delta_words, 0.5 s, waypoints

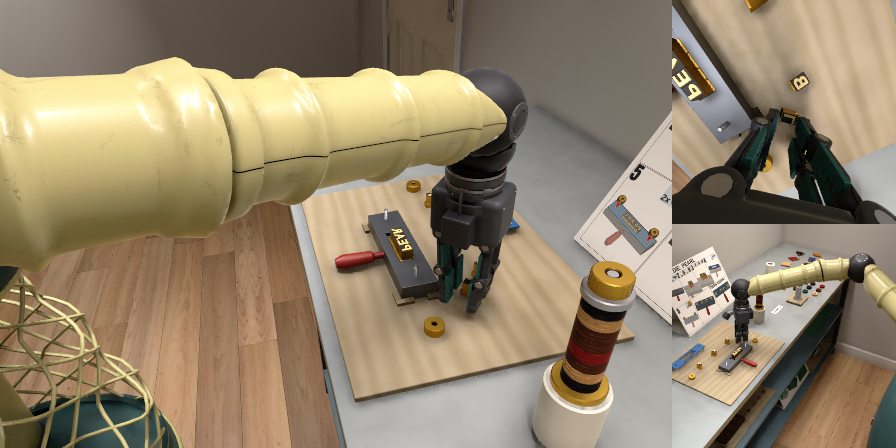R 130 426 464, 0 100 0, 82 0 -57, 24. Camera 468, -4 57 82, 100 8 0

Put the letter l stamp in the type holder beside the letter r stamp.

R down 5 tipaway 0 close 24
